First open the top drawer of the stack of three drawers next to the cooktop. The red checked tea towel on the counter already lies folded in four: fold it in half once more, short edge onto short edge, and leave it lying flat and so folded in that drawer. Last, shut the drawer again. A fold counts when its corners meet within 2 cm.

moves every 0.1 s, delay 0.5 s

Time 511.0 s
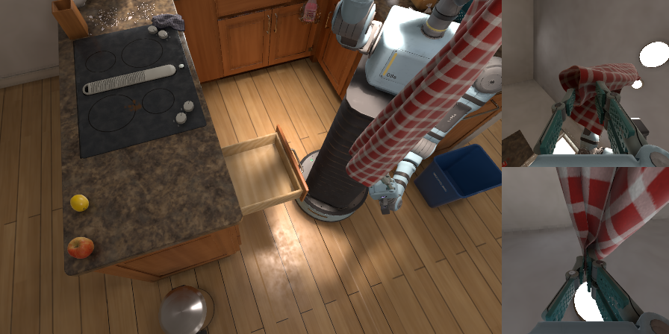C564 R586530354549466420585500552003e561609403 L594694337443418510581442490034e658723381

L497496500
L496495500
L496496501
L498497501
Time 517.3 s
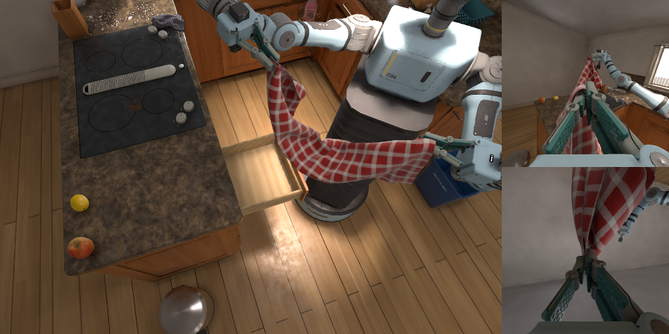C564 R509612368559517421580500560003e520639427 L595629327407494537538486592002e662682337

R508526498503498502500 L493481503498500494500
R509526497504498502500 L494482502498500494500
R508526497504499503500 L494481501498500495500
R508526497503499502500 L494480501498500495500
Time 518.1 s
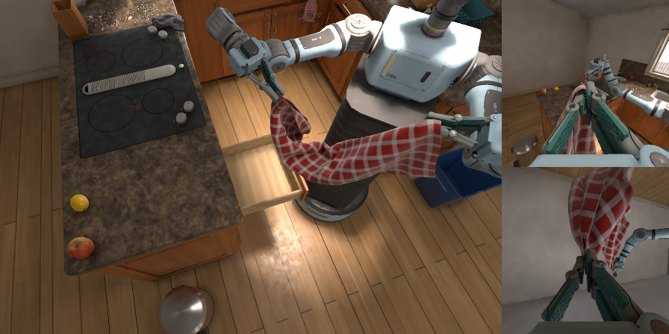C564 R514635365560528425578500562003e518661428 L589613328409512539537486592002e654658336

hold
L501500499
hold
hold
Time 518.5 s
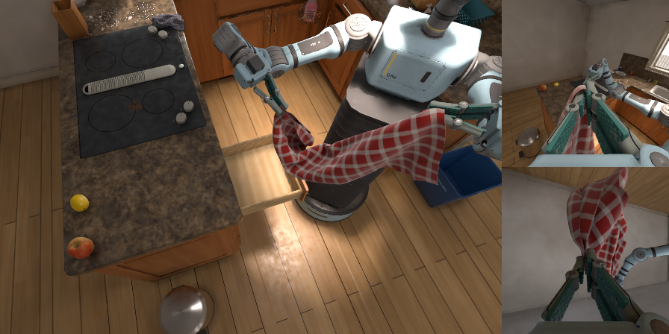C564 R517646363559534427578500563003e518669430 L586605329410520539537486592002e652643338

hold
R500500501
hold
hold
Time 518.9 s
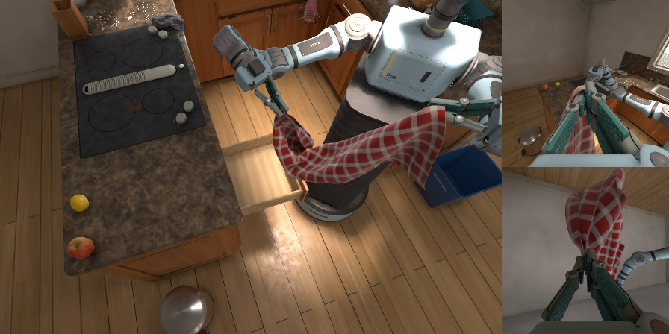C564 R518647363560534428577500564003e518670429 L586604329410521538536487592002e652642338

hold
hold
hold
hold
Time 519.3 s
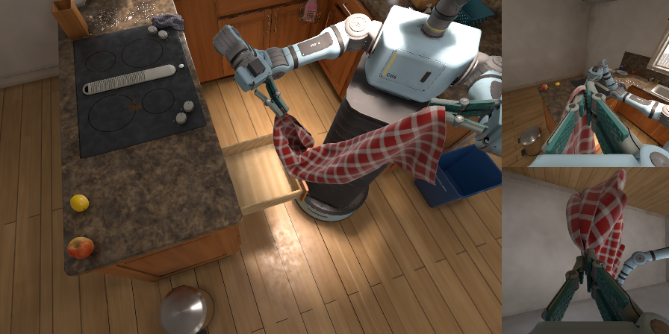C564 R518647363560534428577500564003e518670430 L586604329410521538536487592002e652642338

hold
hold
hold
hold
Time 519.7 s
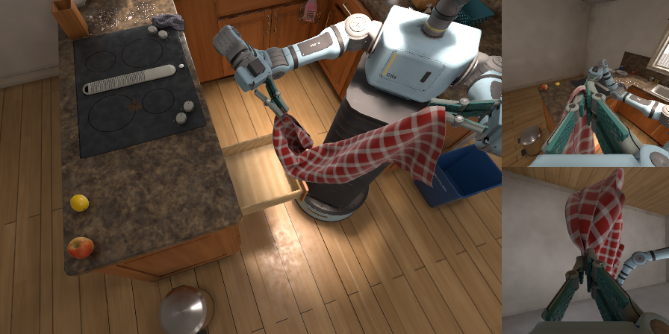C564 R518647363560534428577500564003e518670430 L586604329410521538536487592002e652642338

hold
hold
hold
hold
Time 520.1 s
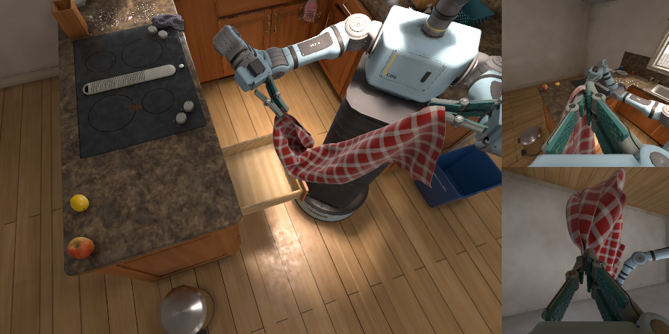C564 R518647363560534428577500564003e518670430 L586604329410521538536487592002e652642338

hold
hold
hold
hold
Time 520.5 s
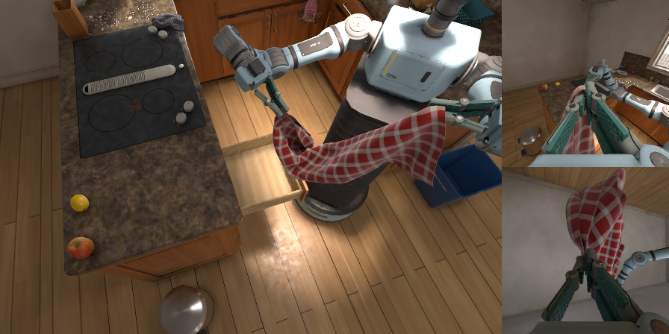C564 R518647363560534428577500564003e518670430 L586604329410521538536487592002e652642338

hold
hold
hold
hold
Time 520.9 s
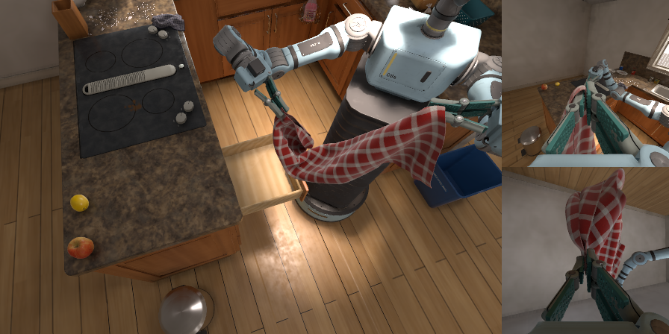C564 R518647363560534428577500564003e518670430 L586604329410521538536487592002e652642338

hold
hold
hold
hold
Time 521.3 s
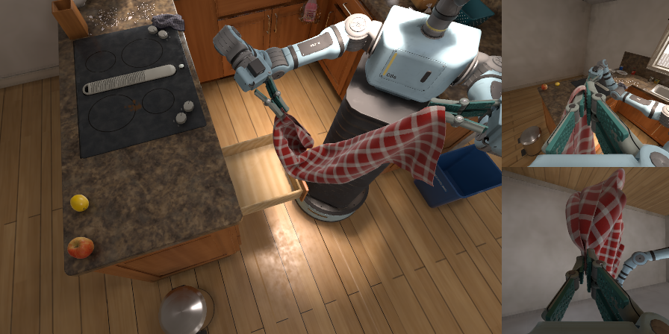C564 R518647363560534428577500564003e518670430 L586604329410521538536487592002e652642338

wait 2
R503511499500501500500 L500496502
R506522497501502501500 L499491503500500501500
R508527497 L498489504501499502500
R507527497501501500500 L498490504
R507527498501501500500 L498490503500499502500
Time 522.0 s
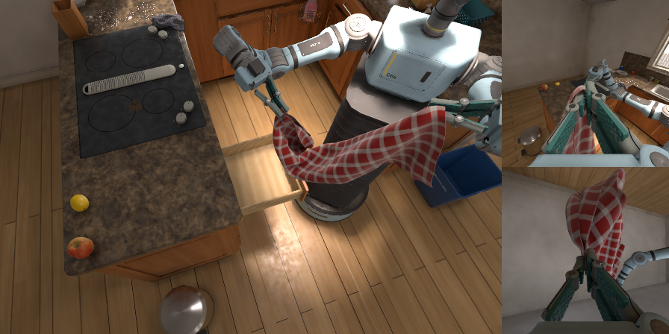C564 R518647363560534428577500564003e518670430 L586604329410521538536487592002e652642338

R508527498501501501500 L499489503500499503500
R509528497501501501500 L499489503501499503500
R508527497501501500500 L499490502501499502500
R508528496501502500500 L498490502501499502500
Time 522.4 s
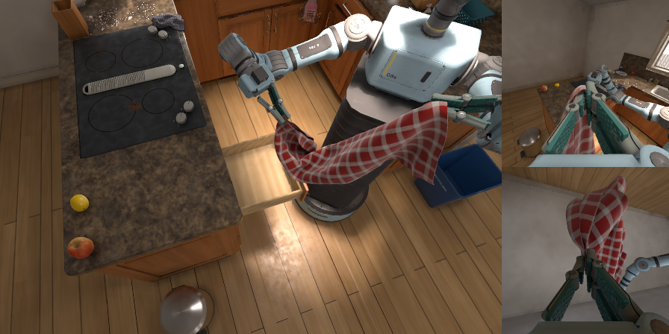C564 R520654362558535426579500562003e518676433 L585601330410520538536486592002e651640339

R509528496 L498490503501499502500
R511527497501502501500 L499491503501499502500
R512525497501502501500 L499490503500499502500
R514524497501502501500 L499489503500499503500
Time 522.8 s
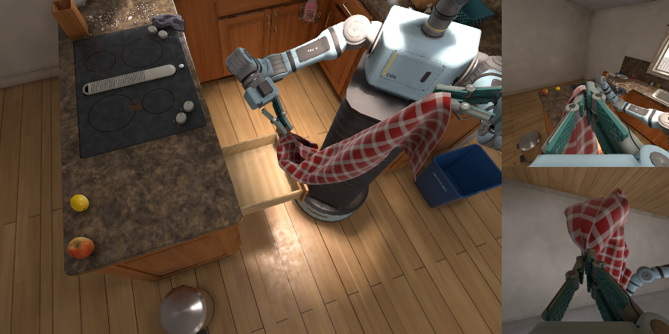C564 R523666360556536426580500560003e520684439 L584597331409517537535487593002e651638340

R514524497 L499489503
R514524496501502500500 L499490503501499502500
R514523496501503500500 L498490503501499502500
R515522497 L498490503501499503500
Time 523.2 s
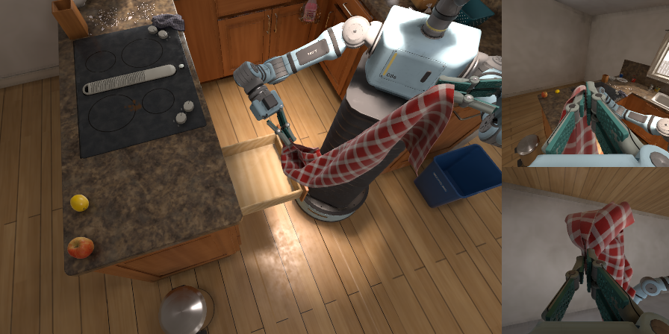C564 R527678359554537424582500558003e522691444 L583593332408514537535486593002e651636341

R516522498501502501500 L498490504
R516522498501502501500 L499490503501499502500
R515521498501502500500 L500489503501499502500
R516522497501502500500 L499489503500499502500
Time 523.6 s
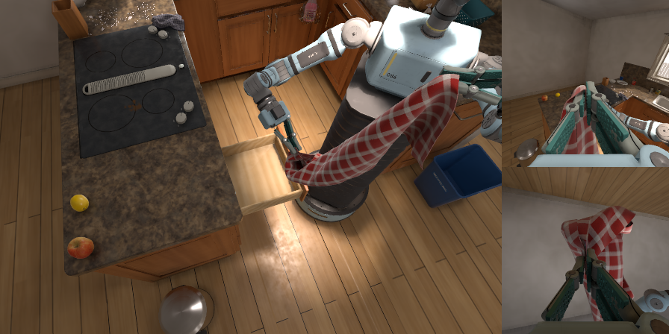C564 R533688357551538423583500555003e525698447 L583589333407511536534487593002e650634342

R516523497501503501500 L499490503500499502500
R515522498 L498490503501499502500
R515521498501502500500 L498490503501499503500
R515520498501502500500 L498489503
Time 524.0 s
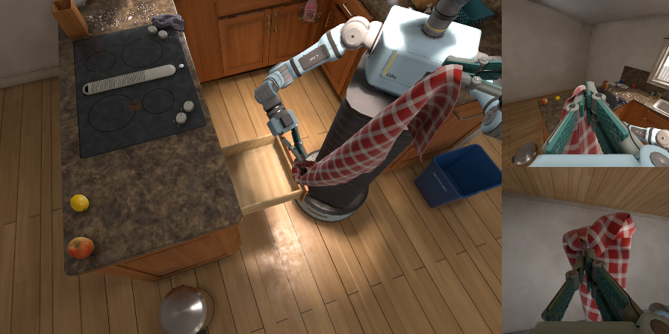C564 R539697355548540421585500552003e530704450 L582585335407508535534486593002e650632343

R515521498501503500500 L499489503501500502500
R515521497 L499489504501499502500
R516521496501502501500 L499489504500499503500
R515521497502502501500 L499490503500499502500
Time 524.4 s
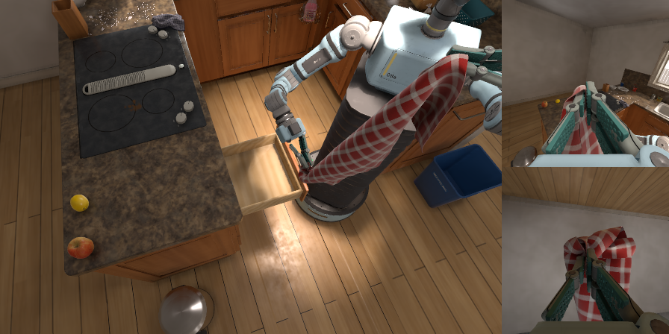C564 R546707354545540420587500549003e537712451 L581581336406506534533486593002e650629344

R513520498502503500500 L499491502501499502500
R508513499 L499494502
hold
hold
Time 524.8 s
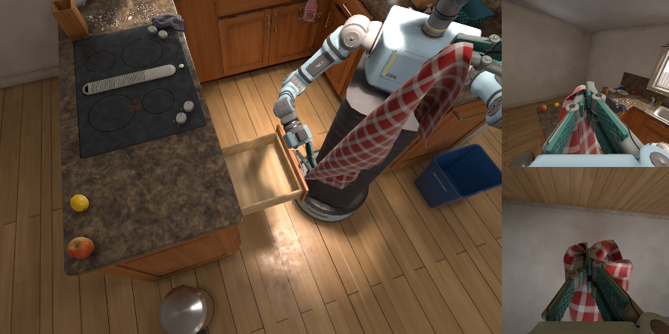C564 R552716353542541419589500546003e545719451 L580576337406503534533486593002e650627345

hold
hold
hold
hold
